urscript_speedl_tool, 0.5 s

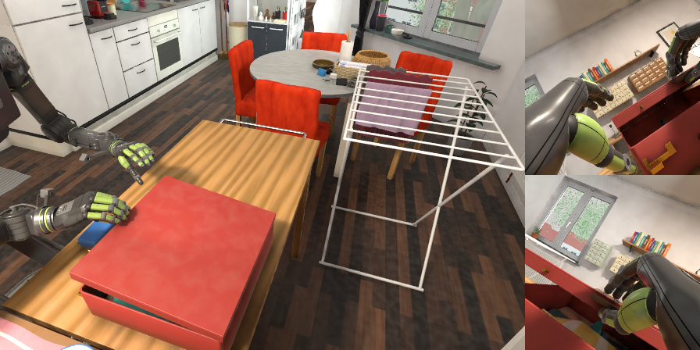R -341 560 586, 82 54 20, 54 -84 4, 19, tips 15 30 124, 21 65 126, 4 65 126, -12 65 122, -28 67 109. L -354 573 784, 65 48 -59, -35 88 32, 91, tips 15 6 124, 21 -100 126, 4 -99 126, -12 -100 122, -28 -99 105. Base. Camera 724, 2 59 81, 100 -3 0

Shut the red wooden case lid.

speedl(in_tool([0.001, -0.057, 0.030, -0.03, -0.04, -0.06]), a=5) # right
rq_move(209) # right
set_thumb([0.000, 0.000, 0.000]) # right
set_index([0.000, 0.000, 0.000]) # right
set_middle([0.000, 0.000, 0.000]) # right
set_ring([0.000, 0.000, 0.000]) # right
set_little([0.000, 0.000, 0.000]) # right
speedl(in_tool([0.000, 0.000, 0.000, 0.00, 0.00, 0.00]), a=5) # left
rq_move(15) # left
set_thumb([0.000, 0.000, 0.000]) # left
set_index([0.000, 0.000, 0.000]) # left
set_middle([0.000, 0.000, 0.000]) # left
set_ring([0.000, 0.000, 0.000]) # left
set_little([0.000, 0.000, 0.000]) # left
set_base([0.000, 0.000, 0.000])
